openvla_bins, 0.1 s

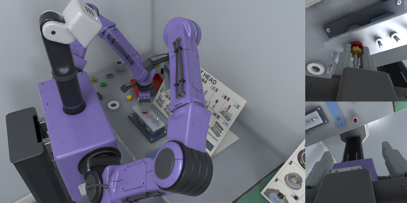R 74 -17 836, 0 72 70, 41 64 -65, 94. L -37 26 1279, 0 72 70, 5 70 -72, 21. Base. Camera 1014, 0 -72 -70

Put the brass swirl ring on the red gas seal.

128 128 128 128 128 128 255 128 128 128 128 128 128 0 128 128 128
